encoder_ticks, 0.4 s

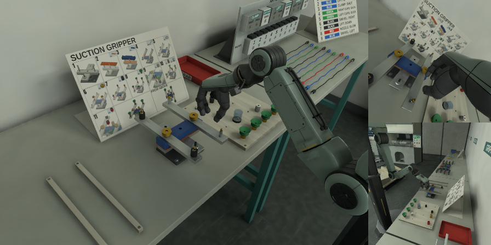R joints 77 7 117 7 -85 -8, 239 -492 131, 2 -2 -100, 39 -92 3, 28, tips 19 32 148, 30 80 150, 8 80 150, -13 49 79. Torso joints 749. Base. Camera 611 143 669, -32 -71 -62, -93 36 6
2924,2125,3374,2126,1079,1957,28,19,32,148,30,80,150,8,80,150,-13,49,79,749,0,0,2048

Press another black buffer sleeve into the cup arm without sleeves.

3029,2197,3214,2171,1158,1874,29,19,33,148,30,79,150,8,80,150,-13,48,80,749,0,0,2048
